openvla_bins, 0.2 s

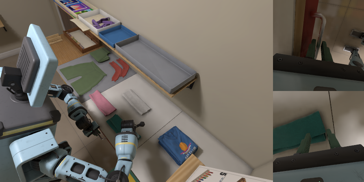R -22 311 1052, 12 55 83, 64 60 -49, 46. L -301 330 1210, 29 56 78, -74 65 -19, 17. Base. Camera 1831, 3 -66 -75

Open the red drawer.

128 128 128 128 128 128 106 125 129 127 128 127 128 39 128 128 128
